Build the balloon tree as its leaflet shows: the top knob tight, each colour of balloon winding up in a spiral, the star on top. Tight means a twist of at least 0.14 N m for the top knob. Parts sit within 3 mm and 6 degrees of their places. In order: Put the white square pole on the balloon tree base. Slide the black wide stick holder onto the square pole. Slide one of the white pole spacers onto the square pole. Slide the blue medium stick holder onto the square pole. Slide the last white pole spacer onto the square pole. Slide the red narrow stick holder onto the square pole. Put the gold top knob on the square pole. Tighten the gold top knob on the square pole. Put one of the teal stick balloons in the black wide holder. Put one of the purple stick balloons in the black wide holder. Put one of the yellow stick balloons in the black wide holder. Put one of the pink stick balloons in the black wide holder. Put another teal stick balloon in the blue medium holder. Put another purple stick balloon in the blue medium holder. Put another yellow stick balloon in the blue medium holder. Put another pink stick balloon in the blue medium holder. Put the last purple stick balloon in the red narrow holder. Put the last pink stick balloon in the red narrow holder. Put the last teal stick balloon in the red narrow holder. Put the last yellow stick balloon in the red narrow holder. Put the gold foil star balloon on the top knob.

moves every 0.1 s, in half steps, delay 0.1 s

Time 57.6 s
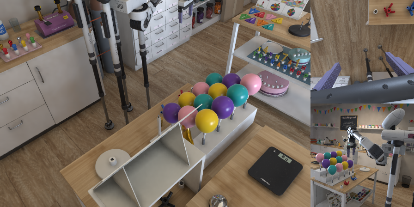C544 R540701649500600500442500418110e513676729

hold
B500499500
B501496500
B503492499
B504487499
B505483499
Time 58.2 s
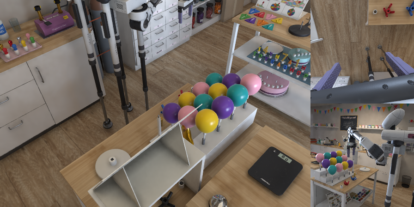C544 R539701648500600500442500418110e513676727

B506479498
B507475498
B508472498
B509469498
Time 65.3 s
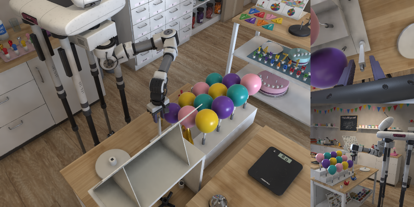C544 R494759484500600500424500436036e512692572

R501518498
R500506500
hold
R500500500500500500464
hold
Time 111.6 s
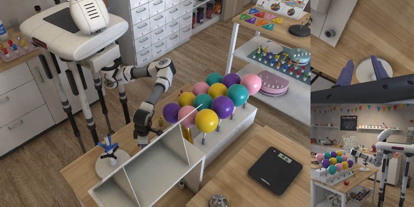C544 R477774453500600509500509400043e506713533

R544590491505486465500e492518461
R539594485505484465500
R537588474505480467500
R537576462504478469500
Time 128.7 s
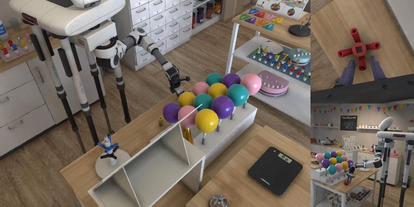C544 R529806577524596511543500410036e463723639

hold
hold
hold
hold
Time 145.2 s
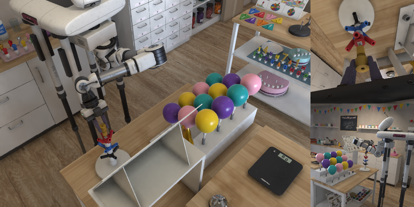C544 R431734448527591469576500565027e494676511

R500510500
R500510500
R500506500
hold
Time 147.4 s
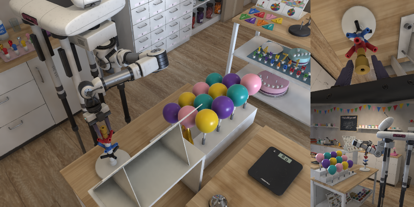C544 R431739449516597481576500565044e496682511

R498500503528494523500
R497502501518460517500
R497502501507422507500
R500500500499402502500e497480505
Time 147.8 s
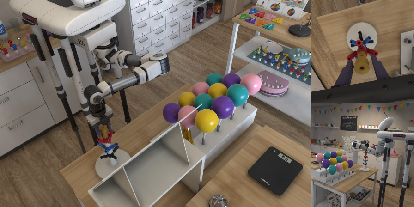C544 R430739449500600499568500573044e498687510

R500498500498406499500
R502500501500440500500
R500500500
hold
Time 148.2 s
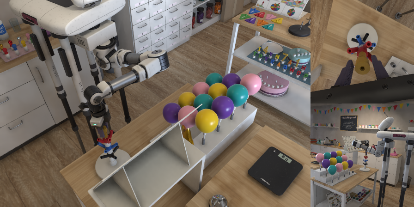C544 R430739449500600499514501599044e497683511

hold
R500500500500500500500
R500500500500500500494
hold
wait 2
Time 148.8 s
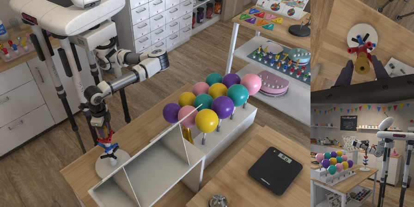C544 R430739449500600499513501599042e497683511

R500500500500500500494
hold
R500500500500500500494
hold
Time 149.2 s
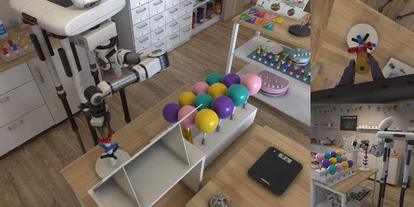C544 R430739449500600499513501599032e497683511

R500500500500500500494
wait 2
R500502500
R500502500500508500500
R500504500500544500500
R500504500502584501500
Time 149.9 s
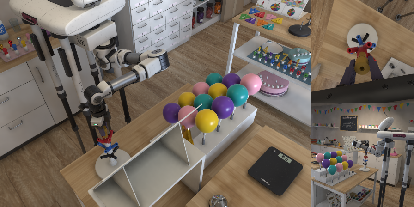C544 R430739449500600499515501599029e497683511

R500504500503606499500
R500504500501612498500
R500504500500612500500e504536491
R500502500500612500500
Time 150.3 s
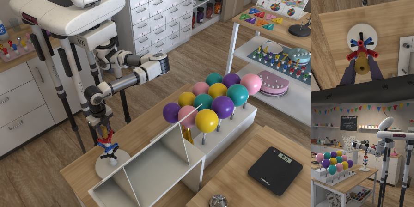C544 R430739449500600500574500567029e498688509

R500502500500612500500
R500502500500612500500
R500502500501610498500
R500502500501610498500e500496500
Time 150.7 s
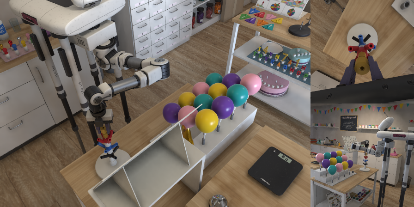C544 R430739450500600500600500493029e498694508

R502502501500610500500
R502502501500610500500
R503502499500610500500e500502500
R503502499500612500500e499486504
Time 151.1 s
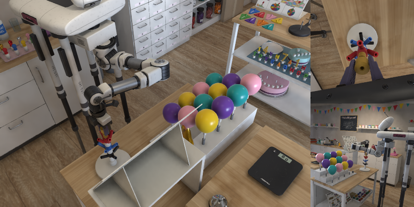C544 R430739450500600500565500424029e498695507

R503502499498612499500
R503502499498610499500
R503502499500610500500e499492502
R502502497500610500500
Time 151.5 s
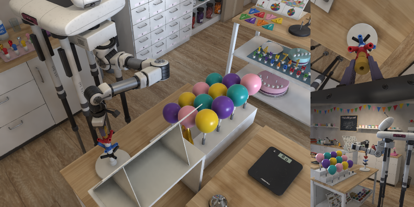C544 R430739450500600500490500400029e498695508

R502502497498610499500
R504502498498610499500e501510498
R504502498500610500500e501484506
R502502497500610500500
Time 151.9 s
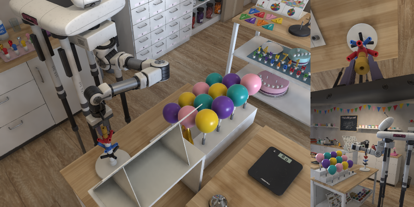C544 R430739450500600500422500438029e498695507

R501502498500610500500
R501502498500610500500
R501502498500610500500
R501502498500604500500
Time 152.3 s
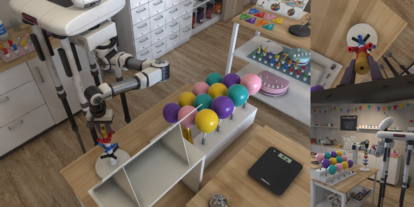C544 R431739450500600500401500513029e498696507

R501502498500566500500
R501502498500526500500
hold
hold
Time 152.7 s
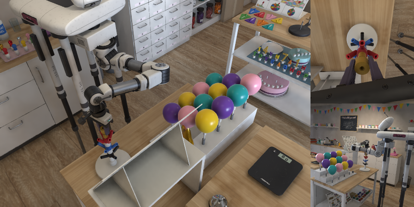C544 R430739450500600500419500558029e498699507

R499502497500500500514
R499502497500500500513
hold
R500500500
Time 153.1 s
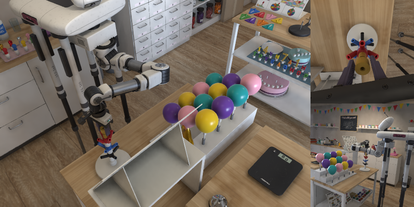C544 R430739449500600500419500559043e498699506

hold
hold
R500498500500492500500
R500498500500454500500
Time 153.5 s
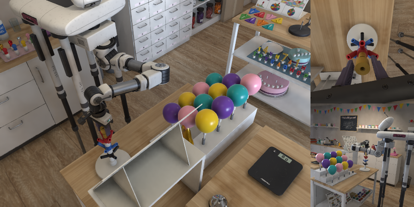C544 R430739449500600500419500558042e498699506

R501498498500414500500
R500500500500394500500
R500500500500390500500
R500500500500388500500
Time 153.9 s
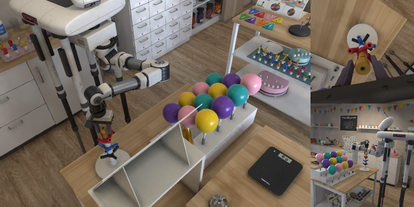C544 R431739449500600500400500502042e498696507

R500498500500388500500
R500500500500390500500
R500500500500390500500
R500500500500388500500
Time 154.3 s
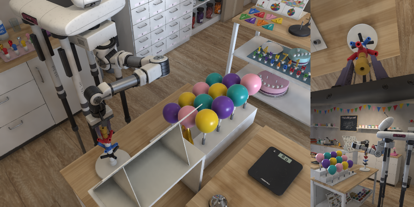C544 R431739450500600500430500429042e498690509

R500500500500388500500
R500500500500388500500
R500500500500390500500
R500500500500390500500
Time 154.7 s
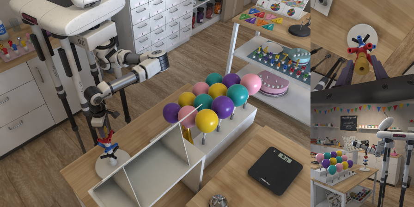C544 R430739450500600501503501400042e497683510

R500500500500390500500e499490504
R500500500498388499500e502502501
R500500500498388499500
R500500500500388500500e503502502
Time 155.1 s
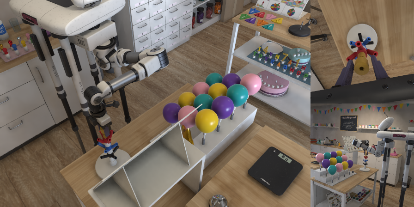C544 R430739450500600500574500433042e496680511

R500498500500390500500e503506499
R500500500500390500500e504512498
R500500500500390500500e501506498
R498502499500388500500
